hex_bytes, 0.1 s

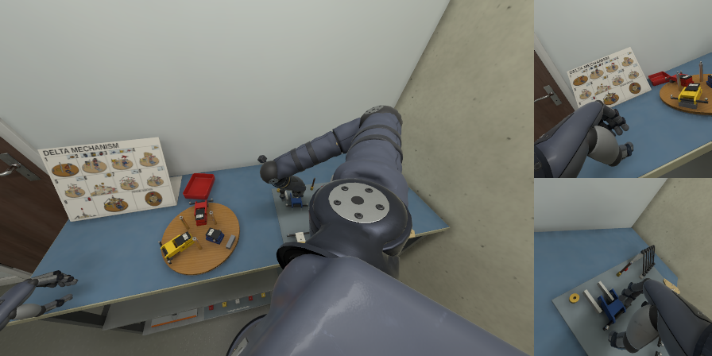R 99 585 469, 0 100 0, 88 0 48, 54, tips 15 12 124, 24 81 126, 6 81 126, -10 40 66, -21 39 60. L -545 562 120, 27 88 38, 19 34 -92, 20, tips 15 -30 124, 21 -64 126, 4 -64 125, -12 -65 122, -27 -67 110. Base. Head -55 46. Camera 663, 0 72 70, 100 0 0

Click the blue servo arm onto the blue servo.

8018548247F87FE8EB6F7800800800800800800800800800800800800800800800800800800800800800CC3800800800800800800800800800800800800800800800800800800800800
